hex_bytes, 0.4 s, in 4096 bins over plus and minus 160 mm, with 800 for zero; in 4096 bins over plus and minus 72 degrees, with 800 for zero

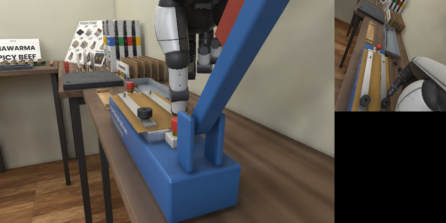R 18 102 377, 1 100 0, 4 0 100, 17, tips 22 39 177, 22 95 178, 9 61 105, -14 57 94, -31 55 84. Base. Camera 205, 0 31 95, 100 0 0

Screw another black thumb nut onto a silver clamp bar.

8037FA804800800800EBB80D8467FF8077D2803800800800800800800800800800800800800
